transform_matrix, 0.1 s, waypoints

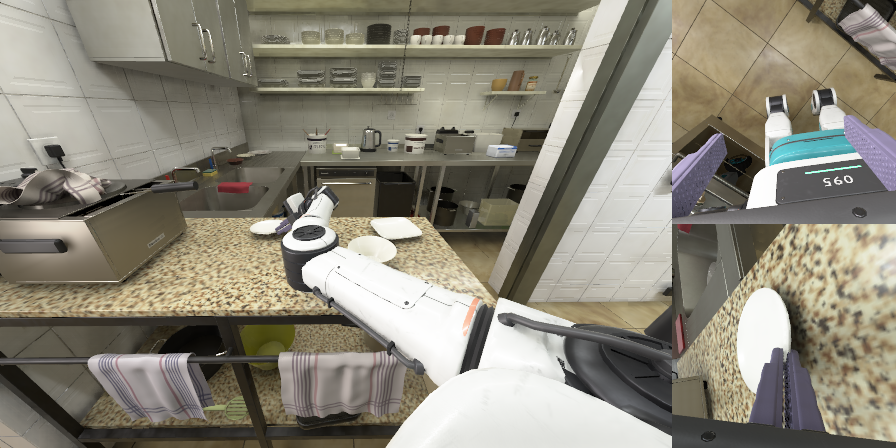R 765 -426 27, 78 14 -61, -60 -11 -79, 4. L 271 71 341, 0 0 -100, 0 -100 0, 128. Camera 134 -65 409, 62 -63 -46, -71 -70 0
right matrix: 0.175 -0.603 0.779 0.765 -0.985 -0.109 0.137 -0.426 0.002 -0.791 -0.612 0.027; gripper: 0.004
left matrix: 1.000 0.001 0.000 0.271 0.001 -1.000 -0.001 0.071 0.000 0.001 -1.000 0.341; gripper: 0.128

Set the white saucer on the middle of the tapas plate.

right matrix: 0.174 -0.608 0.775 0.764 -0.985 -0.104 0.140 -0.426 -0.005 -0.787 -0.617 0.026; gripper: 0.000
left matrix: 1.000 0.001 0.000 0.271 0.001 -1.000 -0.001 0.070 0.000 0.001 -1.000 0.341
